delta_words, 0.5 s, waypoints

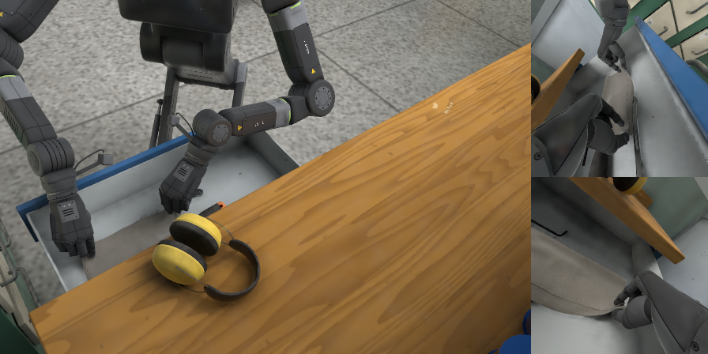R -312 878 507, 5 99 -10, 42 -11 -90, 0, tips 13 35 125, 16 56 127, 7 44 68, -10 41 61, -21 40 55. L -143 877 636, -6 99 -8, 58 10 81, 6, tips 15 -31 125, 16 -60 127, 7 -44 71, -10 -42 62, -21 -39 56. Camera 904, 7 76 65, 100 -9 0

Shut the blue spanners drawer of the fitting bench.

R left 5 up 19 away 7 tipaway 0 open 18t502489500i499514498m500499507r500500504l500500505 L left 1 up 19 away 10 open 20t500512500i499485498m500500503r500502504l500500503
